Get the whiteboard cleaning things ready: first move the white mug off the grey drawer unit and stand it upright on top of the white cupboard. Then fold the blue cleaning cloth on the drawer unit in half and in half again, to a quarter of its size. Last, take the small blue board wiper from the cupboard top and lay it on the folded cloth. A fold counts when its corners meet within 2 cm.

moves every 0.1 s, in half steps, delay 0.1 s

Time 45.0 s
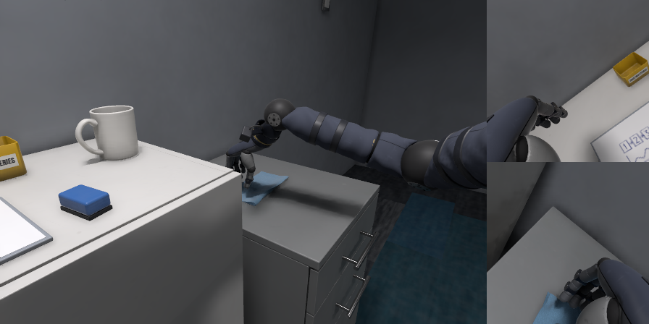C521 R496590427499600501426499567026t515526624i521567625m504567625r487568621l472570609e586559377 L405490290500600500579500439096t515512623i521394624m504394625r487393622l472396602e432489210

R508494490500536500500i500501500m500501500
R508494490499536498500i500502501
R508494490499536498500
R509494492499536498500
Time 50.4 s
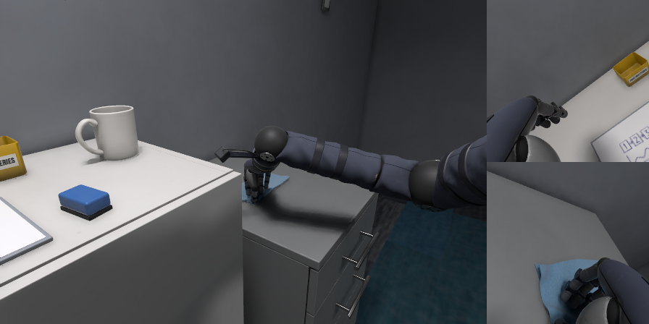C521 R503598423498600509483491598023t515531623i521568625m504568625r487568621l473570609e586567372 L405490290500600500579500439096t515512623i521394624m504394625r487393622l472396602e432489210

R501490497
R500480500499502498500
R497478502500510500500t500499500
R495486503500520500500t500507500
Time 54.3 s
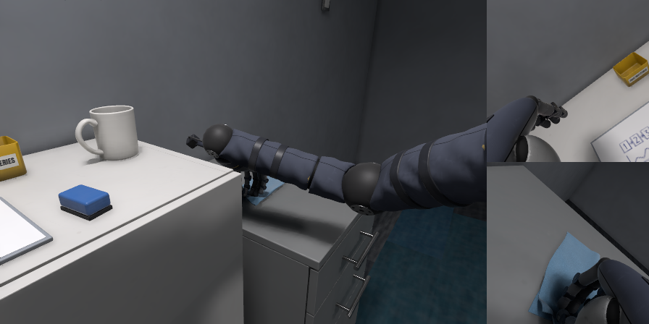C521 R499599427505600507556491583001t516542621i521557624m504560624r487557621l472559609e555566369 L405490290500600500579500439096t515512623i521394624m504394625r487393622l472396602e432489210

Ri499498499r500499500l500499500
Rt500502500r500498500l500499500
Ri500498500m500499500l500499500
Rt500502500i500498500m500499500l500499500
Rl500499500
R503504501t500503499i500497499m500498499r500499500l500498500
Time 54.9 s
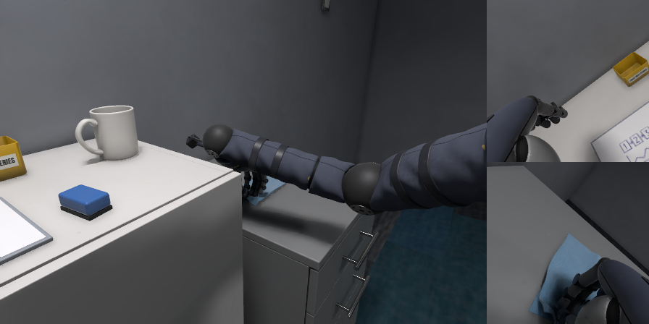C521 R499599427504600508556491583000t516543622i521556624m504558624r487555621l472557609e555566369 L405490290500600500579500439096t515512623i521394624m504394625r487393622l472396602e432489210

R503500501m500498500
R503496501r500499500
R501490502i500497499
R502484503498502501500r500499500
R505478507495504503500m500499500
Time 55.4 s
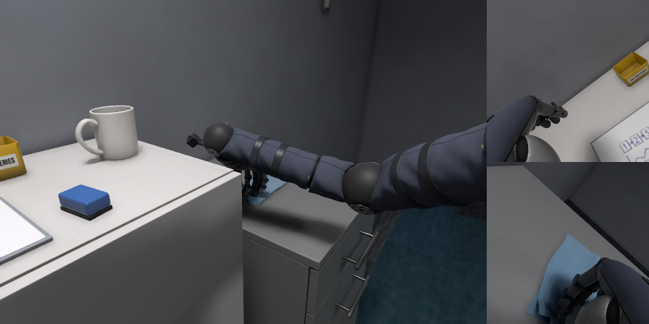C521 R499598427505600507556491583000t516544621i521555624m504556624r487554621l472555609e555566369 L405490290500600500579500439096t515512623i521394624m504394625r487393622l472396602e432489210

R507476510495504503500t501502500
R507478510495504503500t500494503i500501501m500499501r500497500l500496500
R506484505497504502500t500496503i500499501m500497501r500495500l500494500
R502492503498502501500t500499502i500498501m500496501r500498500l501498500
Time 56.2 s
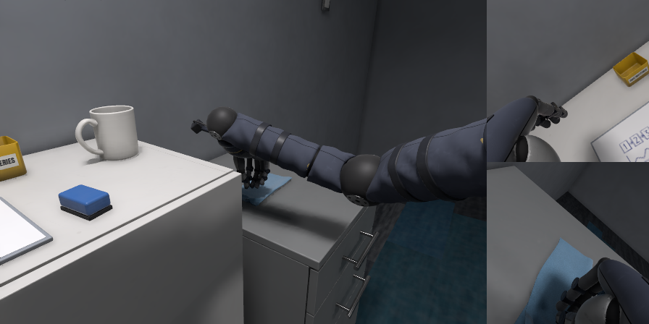C521 R500592430502600503559497581000t515541625i521553626m504551625r487550622l473552609e554563371 L405490290500600500579500439096t515512623i521394624m504394625r487393622l472396602e432489210

Rt501512496i499493498m500496499
R499502496t501507497i499497498m500500499r500503500l499503500
R499504488502500499500t500493500i500508500m500510500r500513501l499510501
R499512488t500479501i500515500m500521501r500517501l499520500
R499522496502500499500t500475501i500518500m500517500r501519500l500517500
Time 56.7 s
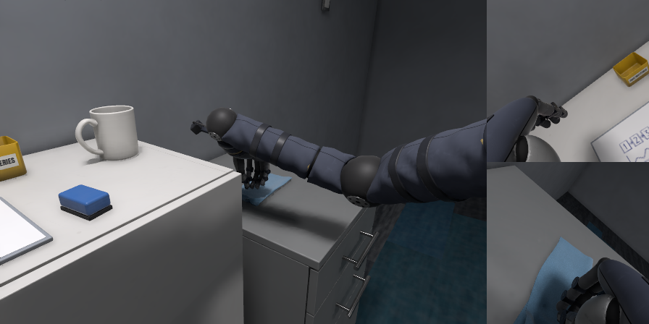C521 R500593428502600503559496581000t515543623i521554625m504553624r487555622l472557610e555564370 L405490290500600500579500439096t515512623i521394624m504394625r487393622l472396602e432489210

R499526498i500515500m500515500l501509500
R500522500i500509500r500508499l501507499
R500518500
R500516500t500501500i500499500m500499500r499500500l500502499
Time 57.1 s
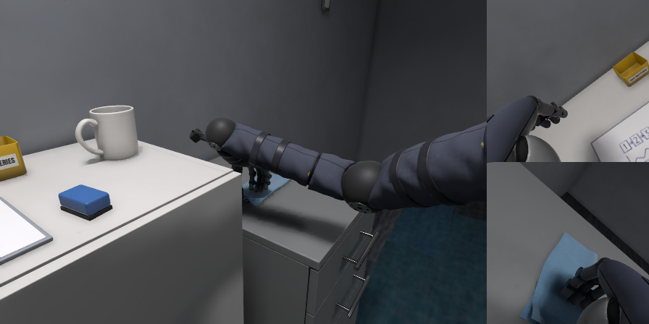C521 R500598428503600504559495581041t515519624i521575625m504575625r488575622l472575610e555566369 L405490290500600500579500439096t515512623i521394624m504394625r487393622l472396602e432489210

R500512500t500502500r500498500
Ri500499500m500499500r500499500
Rt501502500i500499500r500494500l500495500
R503512501501500497500t501507500i500497500m500499500r500495500
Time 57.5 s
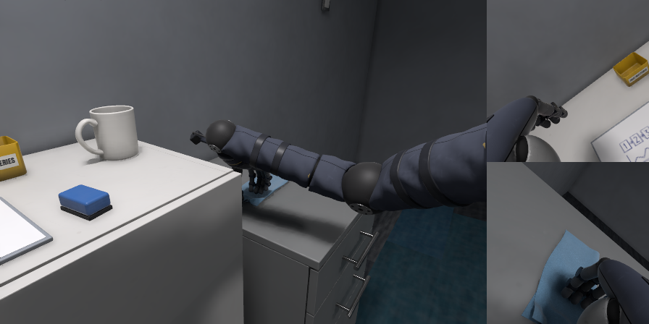C521 R500598428502600504559496581039t514519624i521573625m504573625r487574621l472576609e555566369 L405490289500600500579500439096t515512623i521394624m504394625r487393622l472396602e432489210

Rt502511498i500495499m500498499
R503512501502500496500t502512498i500495499m500497499l500498500
Rt502512498i500496499m500497500r500498500l500498500
R503510501503500498500i500497500l500498500
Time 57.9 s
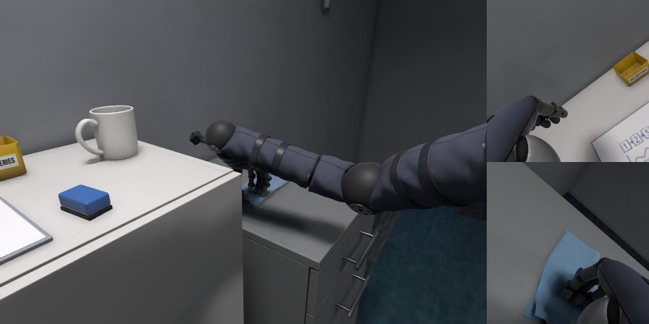C521 R500599428503600505559495581027t515527623i521568624m504571624r487569621l472571609e555566369 L405490289500600500579500439096t515512623i521394624m504394625r487393622l472396602e432489210

R503508501503500498500t500505500m500498500r500498500l500498500
R504508502502500496500t500505500i500497500m500497500r500498500l500497500
R504508502502500496500r500497500
Rt500505499i500497499m500497499r500497500l500497500
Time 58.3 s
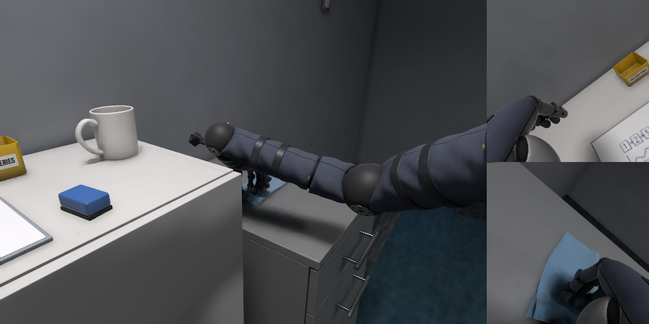C521 R500599427503600506558493581020t516532623i521565625m504569625r487566621l472568609e555566368 L405490290500600500579500439096t515512623i521394624m504394625r487393622l472396602e432489210

Rt500505499i500497499m500497499r500497500l501497500
hold
Ri500498500m500498500r500498500
Rl500499500
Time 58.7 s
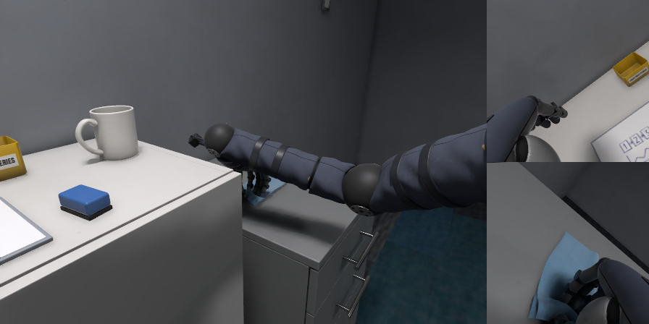C521 R500599428504600507558492581011t516537622i521561624m504564624r487562621l473564609e555567368 L405490290500600500579500438096t515512623i521394624m504394625r487393622l472396602e432489210

Rt500502500l500499500
Ri500499500m500499500r500499500l500498500
Rt500502500i500498500r500498500
Rt500502500m500498500
Rt500502500l500499500
Rt500502500i500499500r500499500l500499500
Rt500502500i500498500m500499501r500499500l500498500
R501504502t500504499i500497500m500498500r500498500
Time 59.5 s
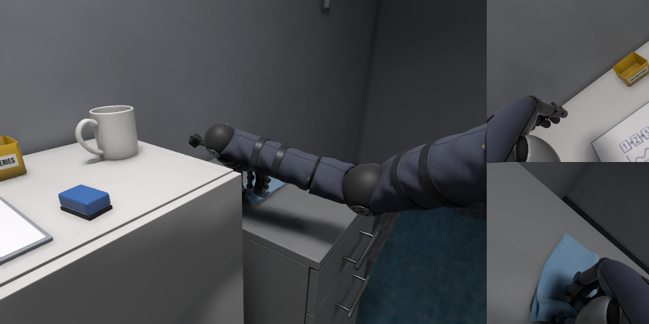C521 R500599428504600507558492581006t516540622i521559624m504562624r487559621l473561609e555567368 L405490290500600500579500438096t515512623i521394624m504394625r487393622l472396602e432489210

R501502502t500505499m500497500
R500500500t500505499i500497500r500498500l500498500
R500498500i500496499m500498500r500498500
R500498500t500505499m500497500r500498500l500498500
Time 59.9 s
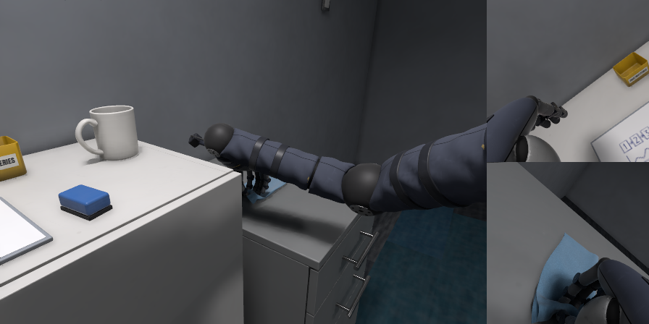C521 R500599428505600507558492581002t516542622i521558624m504559624r487557621l473559609e555566368 L405490290500600500579500439096t515512623i521394624m504394625r487393622l472396602e432489210

R502498499t500506498i499495499r500498500l500498500
R504492502r500498500l500498500
R505484507497500502500t501507497i500494498m500498499r500498500l500498500
R506480508493498505500m500498499r500498500l500498500
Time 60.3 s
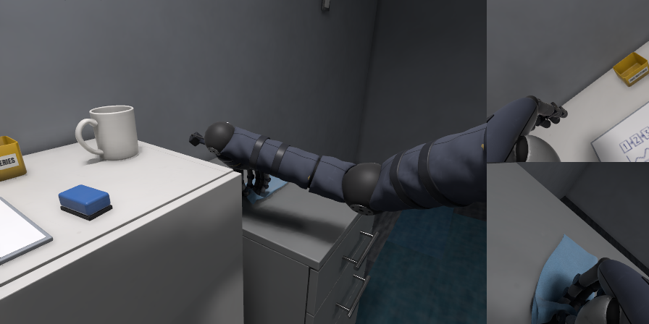C521 R501598428505600506558492581000t515542622i520557625m504557624r487555622l472557609e555566369 L405490290500600500579500439096t515512623i521394624m504394625r487393622l472396602e432489210

R506478508493498505500i500494498
R506480508493500505500t501507498m500498500
R506480508493500505500
R505486507
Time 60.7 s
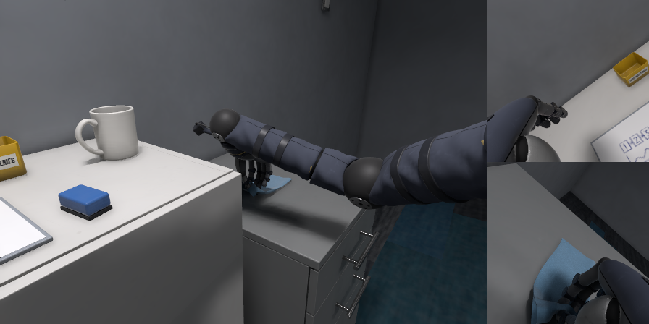C521 R502593430501600501558498581000t516542622i521557625m504556624r487553621l472555609e556564370 L405490290500600500579500439096t515512623i521394624m504394625r487393622l472396602e432489210

R501494502498498501500t501508497i499493498
Rm500498499r500499500l500499500
hold
hold
R501498502
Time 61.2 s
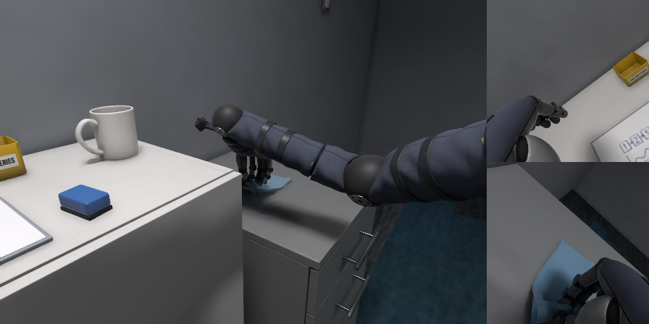C521 R502592430500600500557500582000t515542622i521557625m504555624r487552621l472554609e556563371 L405490290500600500579500439096t515512623i521394624m504394625r487393622l472396602e432489210

R507490510497502502500
R514480520492502506500
R521474527488502508500
R522474528487502509500
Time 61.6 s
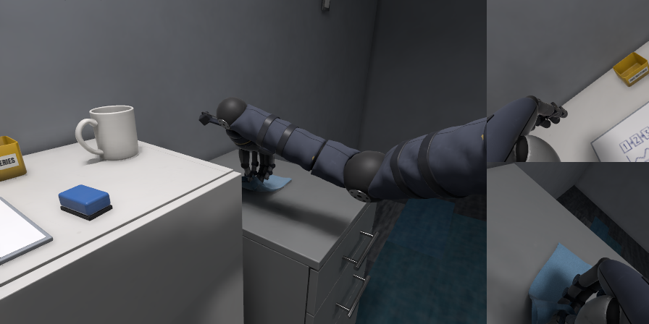C521 R504589433497600496558505581000t515542622i521557625m504555624r487552621l472554609e556562372 L405490290500600500579500439096t515512623i521394624m504394625r487393622l472396602e432489210

R520478530488502511500
R520484530488502511500
R522492528487500509500
R523494530487500509500
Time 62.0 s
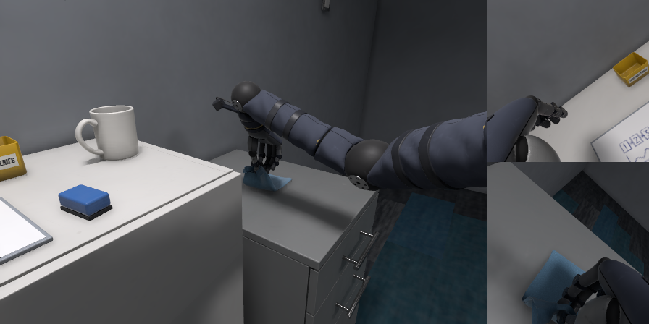C521 R508585439489598486558517579000t515542622i521557625m504555624r487552621l472554609e558557375 L405490290500600500579500439096t515512623i521394624m504394625r487393622l472396602e432489210

R526502533488500508500
R525508536490500510500
R524514535490500510500
R524518532488500508500
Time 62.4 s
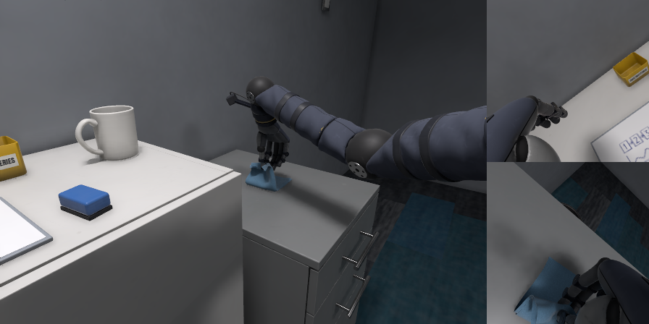C521 R514586447482595476556530577000t515542622i520557625m504555624r487552621l472554609e558552378 L405490290500600500579500439096t515512623i521394624m504394625r487393622l472396602e432489210

R522518528490500507500
R516516523493500507500
R509512513
R503504505498500501500
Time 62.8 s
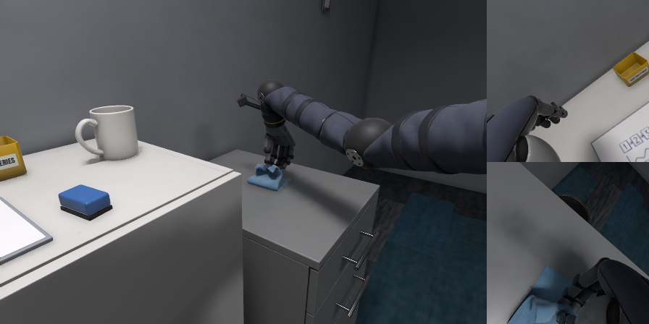C521 R517590452478593470555537575000t515542622i520557625m504555624r487552621l472554609e558548379 L405490290500600500579500439096t515512623i521394624m504394625r487393622l472396602e432489210

hold
hold
R501500497
R502502499
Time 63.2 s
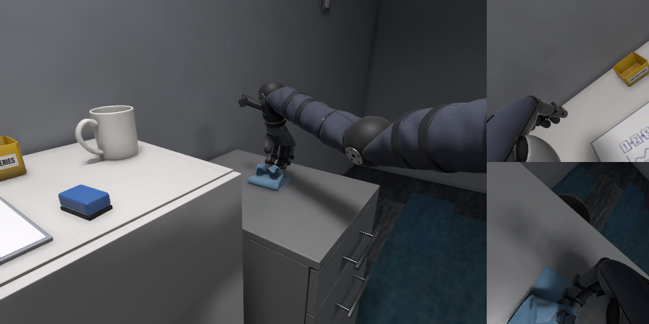C521 R517590452478593470554538575000t515542622i520557625m504555624r487552621l472554609e557547380 L405490290500600500579500439096t515512623i521394624m504394625r487393622l472396602e432489210

R502508503502500499500
R505516507503500498500
R506520508505500497500
R506518508505500497500
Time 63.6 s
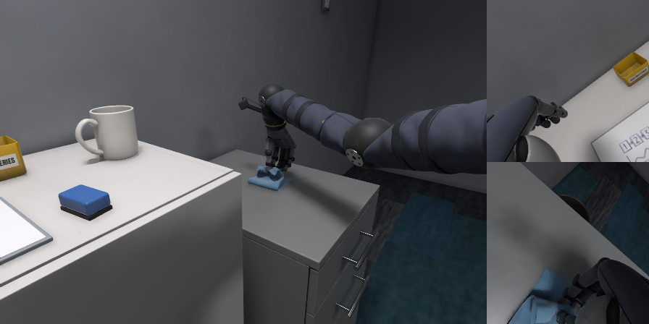C521 R518593453479594472555535576000t515542622i520557625m504555624r487552621l472554609e558548379 L405490290500600500579500439096t515512623i521394624m504394625r487393622l472396602e432489210

R506512508508500494500t501504498i500496498m501500500r500502500l500502500
R507504510512500492500t500496501i500501500m500504501r500507500l500507501
R507500510513500491500t500489502i500507500m500508501r500509500l499510500
R506500505513500491500i500506501m500506501r500508500l500507500
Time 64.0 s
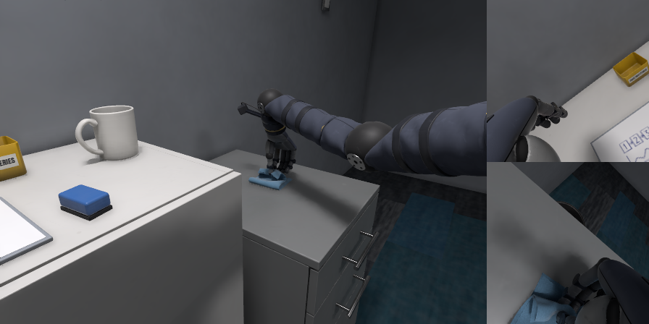C521 R520594455483596478556528578003t515540623i521557625m504558625r487557621l472559609e558550379 L405490290500600500579500439096t515512623i521394624m504394625r487393622l472396602e432489210

R502500503513500491500t500489501i500508500m500507500r500509500l500508500
R502500503513500491500t500495500i500503500m500503500r500505500l501505500
R502500503512500489500t500494500i500506500m500506500r500507500l500507500
R503500505512500489500i500503500m500504500r500503500l500504500
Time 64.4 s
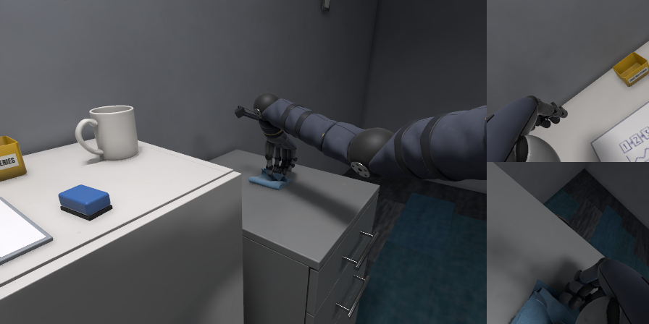C521 R521595456492599488558514580024t515528624i521566625m504566625r487567621l472569609e560553378 L405490290500600500579500439096t515512623i521394624m504394625r487393622l472396602e432489210

R502500503513500491500t500494500i500506500m500506500r500506500l500506500e510506500
R502498503513500491500t500496500i500503500m500503500r500503500l500503500
R504498502513500491500t500494500i500506500m500505500r500506500l500505500
R502498503513500491500t500496500r500504500
